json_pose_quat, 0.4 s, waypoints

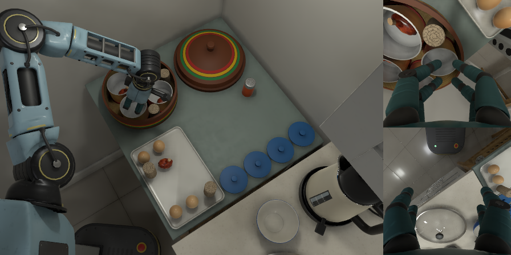R 348 16 1098, 0 0 -100, 0 100 0, 112, tips 19 -66 131, 19 66 131, -19 66 131, -19 -66 131. L 164 542 970, -30 -4 -95, -23 -97 11, 17, tips 19 17 131, 19 -17 131, -19 -17 131, -19 16 131. Base. Camera 382 92 1898, -3 38 -93, 100 8 0
{"right": {"position": [0.348, 0.016, 1.098], "rotation": [0.001, 0.000, -1.000, 0.001], "gripper": 0.112, "thumb": [0.019, -0.066, 0.131], "index": [0.019, 0.066, 0.131], "middle": [-0.019, 0.066, 0.131], "ring": [-0.019, -0.066, 0.131]}, "left": {"position": [0.164, 0.542, 0.970], "rotation": [0.038, 0.981, -0.121, -0.149], "gripper": 0.017, "thumb": [0.019, 0.017, 0.131], "index": [0.019, -0.017, 0.131], "middle": [-0.019, -0.017, 0.131], "ring": [-0.019, 0.016, 0.131]}, "base": [0.000, 0.000, 0.000]}

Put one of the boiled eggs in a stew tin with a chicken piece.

{"left": {"position": [0.254, 0.427, 0.957], "rotation": [-0.070, 0.923, -0.206, -0.317]}}
